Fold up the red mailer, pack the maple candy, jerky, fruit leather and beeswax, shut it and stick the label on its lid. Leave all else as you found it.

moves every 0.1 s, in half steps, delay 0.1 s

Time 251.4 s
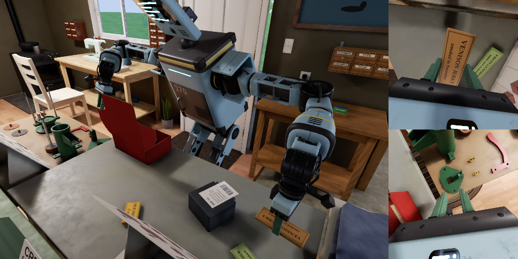C529 R373623529475594477433500574030e387559618 L565636359500600499432500427054e602564424

L447462531502510501500
L433476538502514501500
L422484542500516500500
L421490544500516500500
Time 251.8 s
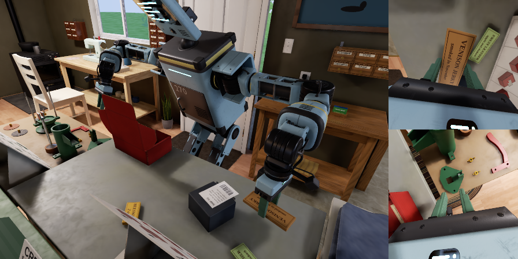C529 R373623529475594477433500574030e387559618 L553627365501600500426501433054e602564424

L425490545502514501500
L429492551502514501500
L434496560500514500500
L436498565500514500500
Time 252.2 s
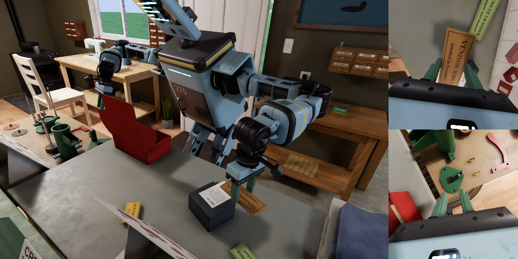C529 R373623529475594477433500574030e387559618 L537625375501600500419501442054e598566421

L439498569502512501500
L440500572502512501500
L440500572500512500500
L440502572500514500500
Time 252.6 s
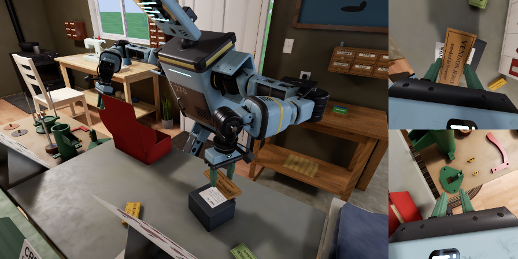C529 R373623529475594477433500574030e387559618 L523625391501600500413501450054e595568418

L438504571502514501500e461514474
L440502570502512501500
L443498569500512500500
L447502575500514500500
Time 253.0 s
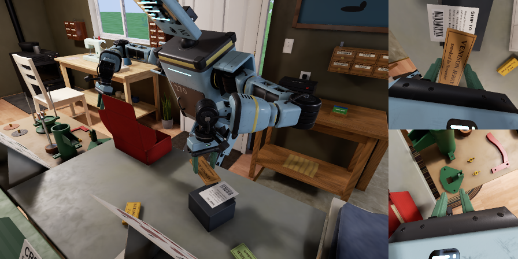C529 R373623529475594477433500574030e387559618 L509625406501600500409501459054e586572413

L450500578502516501500
L453502580502520501500
L457502582500520500500e434518477
L461504581500522500500
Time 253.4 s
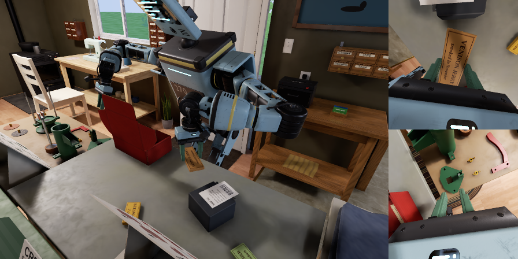C529 R373623529475594477433500574030e387559618 L498625423501600500404501471054e573577407

L464504580500522500500
L464504580502522501500
L464502580502524501500
L462502580500524500500
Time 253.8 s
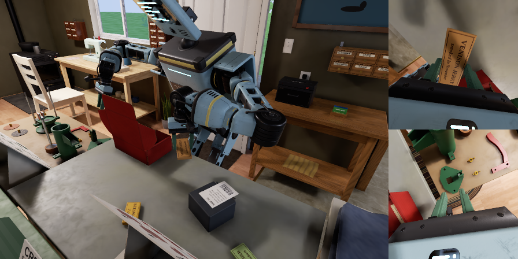C529 R373623529475594477433500574030e387559618 L490626441501600499401500487054e556582404

L459502576500524500500e398516503
L453502571502528501500e400504508
L447502564502532501500e401488511
L441502554500534500500
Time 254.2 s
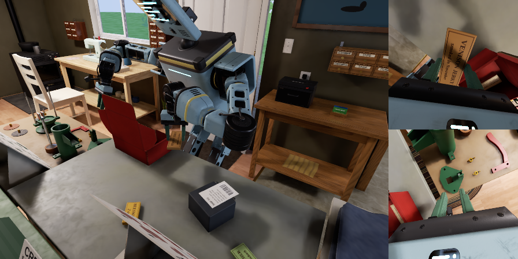C529 R373623529475594477433500574030e387559618 L481627458500600500400500507054e534586404

L435502548500534500500
L432504544502536501500
L431510541502536501500e425500530
L425514535499534502500
